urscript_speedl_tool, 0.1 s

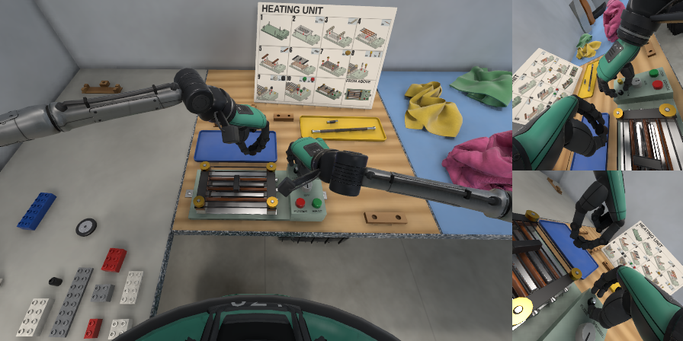R 107 494 352, 1 98 21, -33 -20 92, 21, tips 15 29 124, 24 64 126, 7 65 125, -10 40 66, -21 39 59. L -9 446 378, 0 100 0, -87 0 -49, 14, tips 15 -31 124, 24 -59 125, 6 -59 125, -10 -43 56, -22 -41 51. Base. Head 0 52. Camera 1362, 0 82 57, 100 0 0

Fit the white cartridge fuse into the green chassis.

speedl(in_tool([-0.029, 0.005, -0.080, 0.04, 0.00, -0.14]), a=5) # right
rq_move(200) # right
set_thumb([0.000, 0.000, 0.000]) # right
set_index([0.000, 0.000, 0.000]) # right
set_middle([0.000, 0.000, 0.000]) # right
set_ring([0.000, 0.000, 0.000]) # right
set_little([0.000, 0.000, 0.000]) # right
speedl(in_tool([-0.002, -0.001, -0.006, 0.00, 0.00, 0.00]), a=5) # left
rq_move(255) # left
set_thumb([0.000, 0.000, 0.000]) # left
set_index([0.000, 0.000, 0.000]) # left
set_middle([0.000, 0.000, 0.000]) # left
set_ring([0.000, 0.000, 0.000]) # left
set_little([0.000, 0.000, 0.000]) # left
set_base([0.000, 0.000, 0.00])
set_head([0.00, 0.00])
